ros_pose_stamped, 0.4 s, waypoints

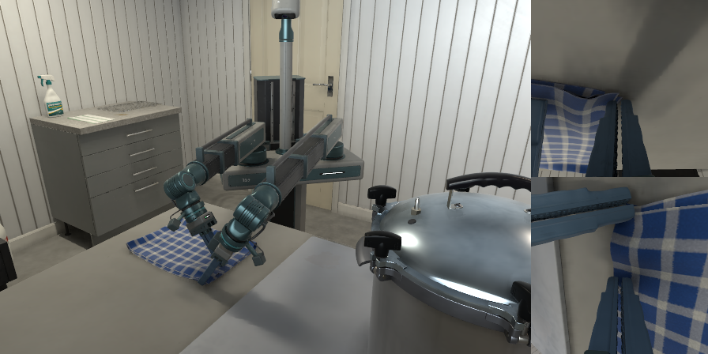R 648 -351 21, 40 41 -82, -63 -53 -57, 3. L 711 -403 18, -23 -50 -84, 91 -42 1, 4. Camera 1536 -403 597, -92 18 -35, 20 98 -1
right_pose: {position: {x: 0.6485, y: -0.3509, z: 0.0215}, orientation: {x: -0.868, y: 0.394, z: -0.101, w: 0.284}}
right_gripper: {position: 0.0032}
left_pose: {position: {x: 0.7108, y: -0.4035, z: 0.0175}, orientation: {x: 0.807, y: 0.516, z: -0.240, w: 0.157}}
left_gripper: {position: 0.0036}

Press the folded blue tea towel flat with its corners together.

right_pose: {position: {x: 0.6490, y: -0.3507, z: 0.0203}, orientation: {x: -0.869, y: 0.395, z: -0.099, w: 0.283}}
right_gripper: {position: 0.0071}
left_pose: {position: {x: 0.7080, y: -0.4004, z: 0.0160}, orientation: {x: 0.809, y: 0.515, z: -0.237, w: 0.155}}
left_gripper: {position: 0.0071}
